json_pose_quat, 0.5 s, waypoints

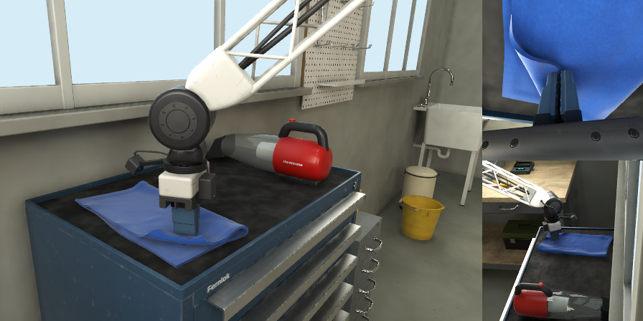R 595 378 988, 1 -2 -100, 43 -90 2, 2. Camera 191 769 1267, 57 -77 -28, -79 -61 3
{"arm": {"position": [0.595, 0.378, 0.988], "rotation": [0.010, 0.975, 0.222, 0.004], "gripper": 0.002}}

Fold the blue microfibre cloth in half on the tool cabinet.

{"arm": {"position": [0.585, 0.392, 1.008], "rotation": [0.105, 0.966, 0.236, 0.032], "gripper": 0.000}}
